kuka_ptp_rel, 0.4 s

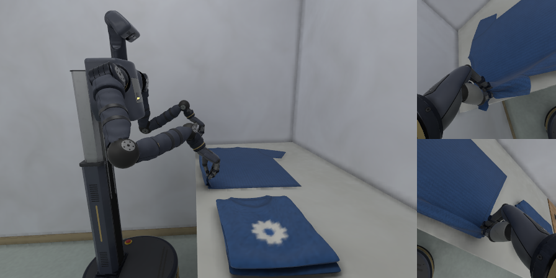R joints 21 42 -49 116 20 -77 54, 454 -181 62, -11 0 -99, 99 1 -11, 0, tips 14 43 124, 22 52 126, 5 51 126, -12 47 122, -27 49 109. L joints -7 28 6 130 20 -92 22, 408 319 130, -11 -2 -99, -98 -18 11, 0, tips 16 -37 125, 22 -51 126, 6 -51 126, -12 -47 122, -27 -49 110. Torso joints 802. Base. Camera 408 -1102 447, 5 97 -23, 100 -5 -2

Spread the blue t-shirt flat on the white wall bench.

R: PTP_REL {A1 4.32, A2 -2.25, A3 0.82, A4 -4.67, A5 5.10, A6 -1.94, A7 -3.57}
R: GRIP(0.6)
L: PTP_REL {A1 14.90, A2 1.92, A3 -5.20, A4 -11.50, A5 5.88, A6 -3.58, A7 -5.35}
